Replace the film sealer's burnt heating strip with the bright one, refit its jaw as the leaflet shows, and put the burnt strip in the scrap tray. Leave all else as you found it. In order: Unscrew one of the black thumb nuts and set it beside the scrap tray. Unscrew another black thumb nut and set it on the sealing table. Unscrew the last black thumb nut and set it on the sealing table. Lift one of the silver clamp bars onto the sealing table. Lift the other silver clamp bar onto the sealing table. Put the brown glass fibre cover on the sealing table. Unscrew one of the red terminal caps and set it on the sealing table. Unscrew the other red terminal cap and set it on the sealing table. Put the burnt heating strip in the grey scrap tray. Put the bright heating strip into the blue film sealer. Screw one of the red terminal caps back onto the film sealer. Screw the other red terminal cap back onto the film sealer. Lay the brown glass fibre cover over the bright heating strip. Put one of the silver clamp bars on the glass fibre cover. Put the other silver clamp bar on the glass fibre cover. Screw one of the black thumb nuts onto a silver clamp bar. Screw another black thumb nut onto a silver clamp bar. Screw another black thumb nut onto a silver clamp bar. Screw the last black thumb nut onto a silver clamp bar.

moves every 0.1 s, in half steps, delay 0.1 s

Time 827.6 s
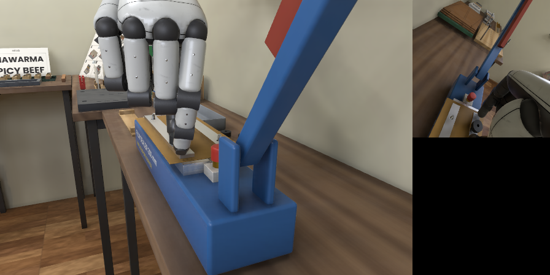C517 R494517341493600496523498403019t521539676i521598678m509562599r486558589l469556580e383458337

R498498500500486498500m500500503r500500503l501500503
R498498500500468498500m500500503r500500502l501500502
R498498498502442500500t500500501i500498500m500500503r500499502l501500502
R498498498502422500500m500500503
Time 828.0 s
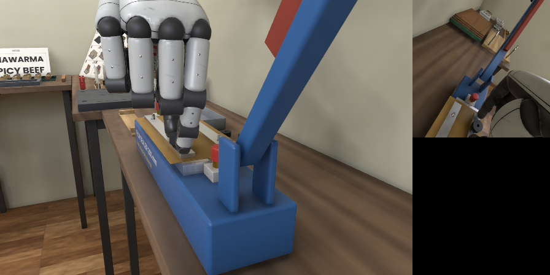C517 R494517341494600495539498408018t521539676i521595678m509562602r486558592l470556584e379458335

R498500498500412498500m499500503
R498500500501410496500i500499500
R498500500503418496500
R496498499503430496500
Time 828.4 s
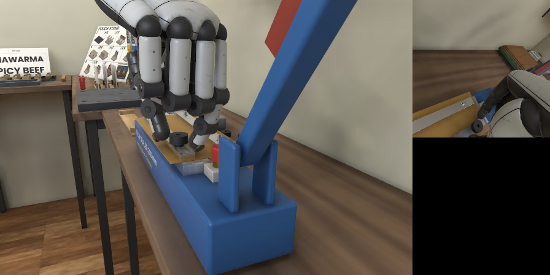C517 R493518341496600492587499450017t521539677i522594678m509561605r486557594l470556585e363458331

R498498498503440496500
R498498498503442496500
R500498498502444498500
R500498498502446498500
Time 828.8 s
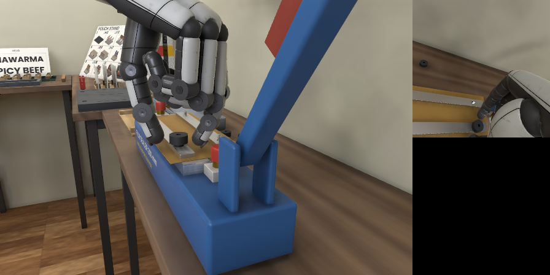C517 R491518341500600492600499495017t521539677i522594678m509561605r486557594l470556585e357459332

R500498498502446498500
R500498498502446498500
R500498500502444498500
R500500500502442498500
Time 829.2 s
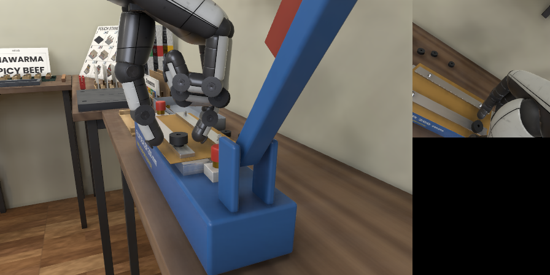C517 R491517340504600493594499535017t521539677i522594678m509561605r486557594l470556585e360458333

R500500500502440500500
R500502498502436502500
R500502498502430502500
R500500498502424502500
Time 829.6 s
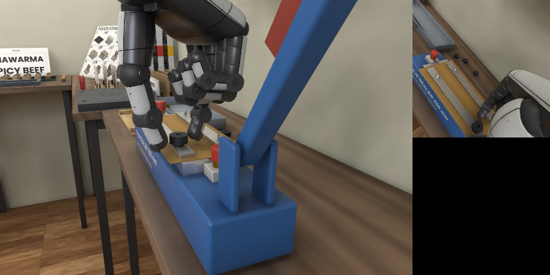C517 R490517339507600495568499573017t521539677i522594678m509561605r486557594l470556585e370458333

R500498500502418502500
R500500500502414502500
R500500500501412504500
R500500500501426506500
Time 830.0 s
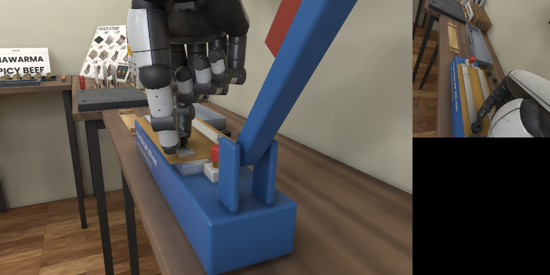C517 R491517338510600500512499599017t521539677i522594678m508561605r486557594l470556585e388459329

R500500500501446506500
R500500502501468504500
R500500502501488504500
R498500500
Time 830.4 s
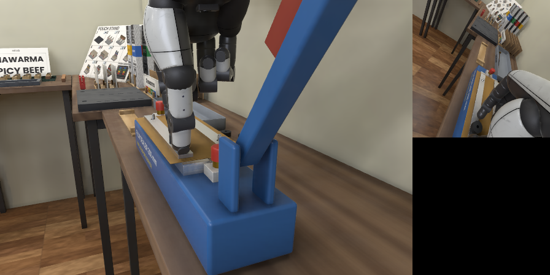C517 R491517337508600504478498597017t521539677i522594678m509561605r486557594l470556585e402463327

R498500498500500502500
Rt500503500i500498500
R498500500t500506500i500495500
hold
R500500500500516500500t500506500i500494500
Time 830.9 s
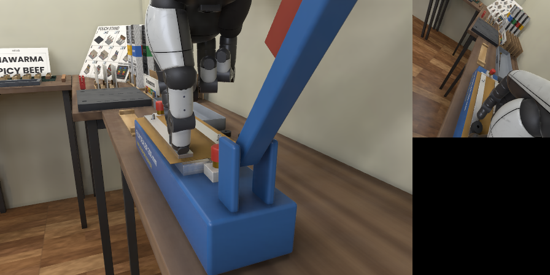C517 R491517337507600504478498597014t521542677i522593678m508561605r486557594l470556585e403464326

R500500500500536500500t500506500i500494500
R498500500500558500500t500501500i500494500
R496500499500578498500i501494500
R496500499501586496500t502507498i500496499m500500499
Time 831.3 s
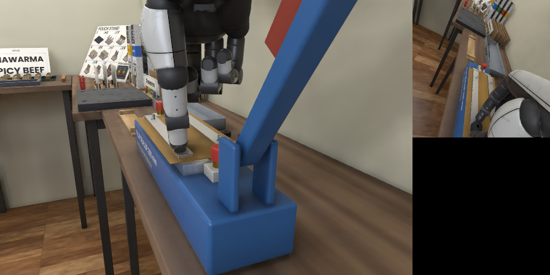C517 R491517338506600501502498600006t520546677i522586679m508561606r486557594l470556585e397462327

R498502498499586496500t503514496i501493497m500500496r500500497l500500497
R498500498499584496500t503518495i502488495m501499495r500500496l500500496
R498498500499576496500i502486495m500500495r500500496l501500496
R498498502499570496500m500500495r500500496l501501496
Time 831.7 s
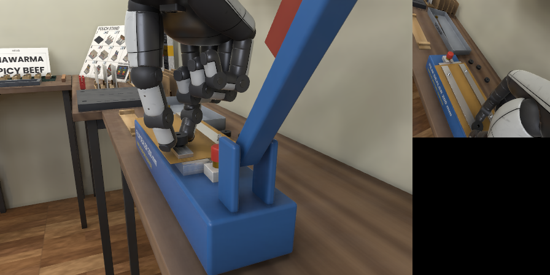C517 R491517339505600497561499580005t521547677i523586678m509562602r486557591l470556582e377458331

R498498502499564496500m500500496r500500496
R498498500499560496500m500500496r500501496l500501497
R498500502499558496500m500500496r500501496l500501497
R498498502498556498500m500500496r500501496l500501497
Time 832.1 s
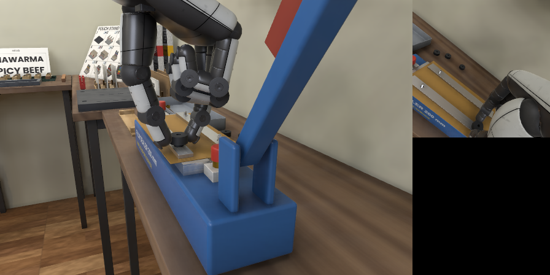C517 R491517340503600495591499542004t521548677i522586678m509562597r486557586l470557578e363458334

R498498502498554498500m500500496r500501496l500501497
R498500500498554498500t501514496m500501496l500501497
R498498502498554500500m500501497r499502498
R498498502498554500500
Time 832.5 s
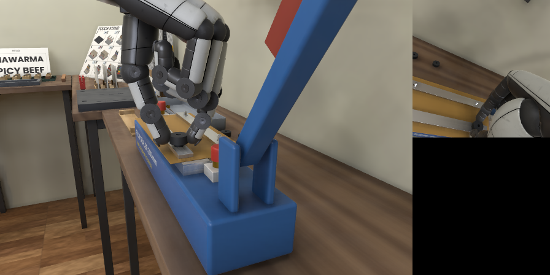C517 R491517340502600494600498501004t521549677i522586678m509562591r486558581l469559574e356459332

R500498500498558500500m500501499r499502499
R498498500498560502500
R500498500498570502500
R500498500498582502500
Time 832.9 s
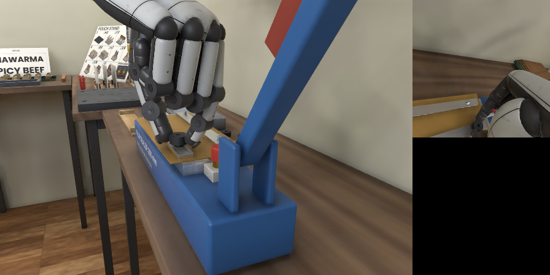C517 R492517341499600494591499460005t521549676i522586678m509564589r486560580l469559573e358459330

R500498500498590502500
R500498500498590502500
R502498500498578502500
R502498500497558504500
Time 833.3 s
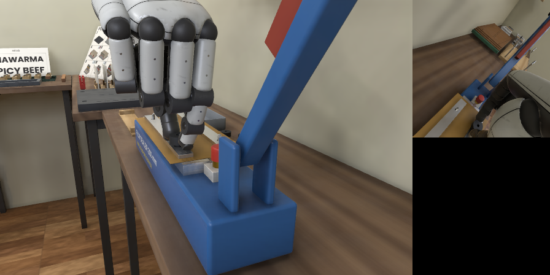C517 R493517341496600496549498413005t521549677i522586678m509564589r486560580l469559573e373458333

R500498500499534504500
hold
hold
Rt502512497i502487497
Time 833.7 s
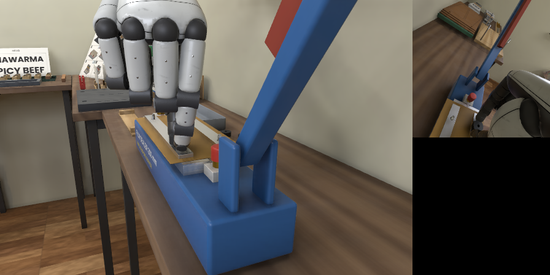C517 R494517341494600497523498403005t520548677i522586678m509564589r486560580l469559573e383458336

Rt501505499i501495499
Rt500499500i500501500
hold
Rt500499500i500502500
Rt500498500i499502500
Rt500495500i499504500m500500501r500500501l500500501
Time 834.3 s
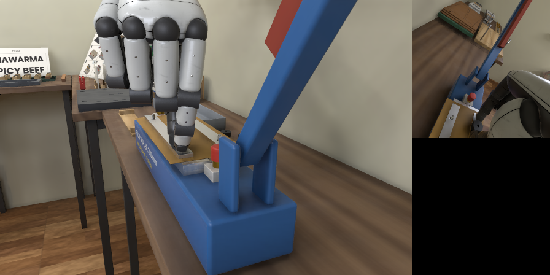C517 R494517341493600497523498403008t520546677i522588678m509564589r486560580l469559573e383458336

Rt501492499i499508499m500501505r500498506l501498505
Rt501494500m500500507r500498505l500498504
Rt501497500i500502500m500499506r501496506l501498508
Rm500496507r500499507
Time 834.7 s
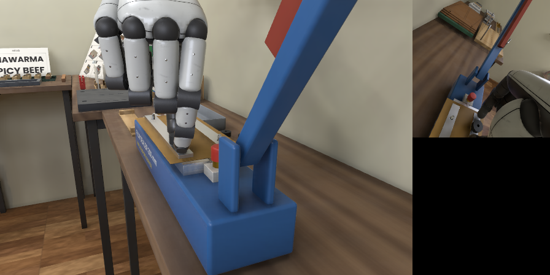C517 R494517341493600497523498403020t521539677i521596678m509564595r486558585l469557577e383458336

R500500498m499497507l501499506
Rr500501505
R498500498500484500500m500500503r500500503
R498498498500464500500i499499500m500501502
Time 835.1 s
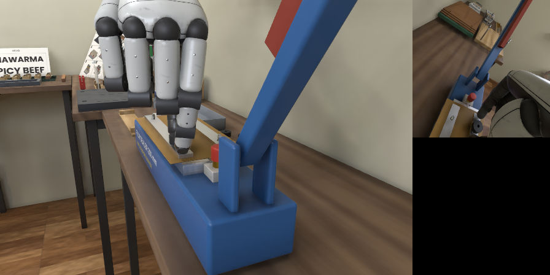C517 R495517341493600496524498403018t521539677i522595678m509560602r486557593l470556584e383458336

R498498500500440500500m500501502
R498498500500420500500m500501502
R496498499502412498500m500501502
R496498499503412496500i500497499
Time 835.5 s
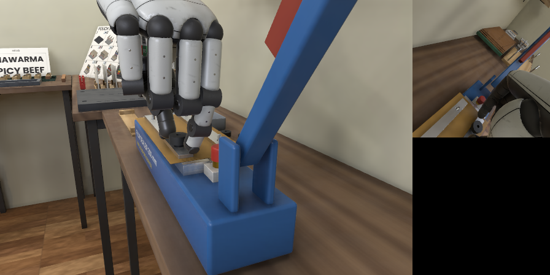C517 R493517341494600493567499426018t521539677i521596678m509561605r486557594l470556584e371458332

R496498499503418496500
R496496499503432496500i500499500
R498496498503438496500
R498498498503442496500
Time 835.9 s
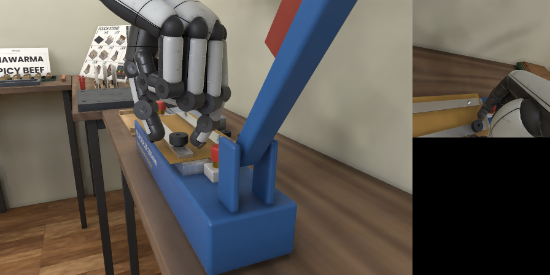C517 R492517341498600492597500474018t521539677i521594678m509561605r486557594l470556584e359459331

R501498496503446496500
R500498498503448496500
R500498498502448498500
R500498498502446498500
